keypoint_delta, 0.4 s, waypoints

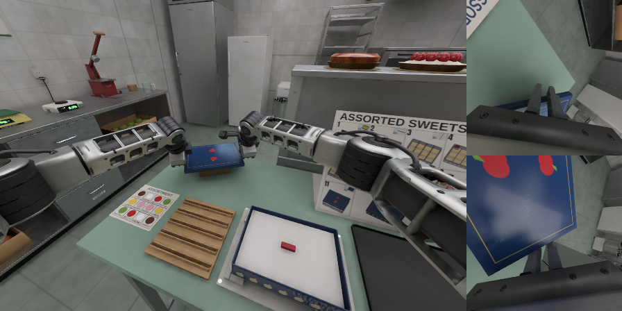R 35 357 575, -11 83 55, -17 -56 81, 13. L -196 357 526, -12 83 55, -16 -56 81, 13. Base. Camera 1270, 0 54 84, 100 0 0

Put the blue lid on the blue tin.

R509464433499501499499501499 L516464445499501500500500500 B500500500
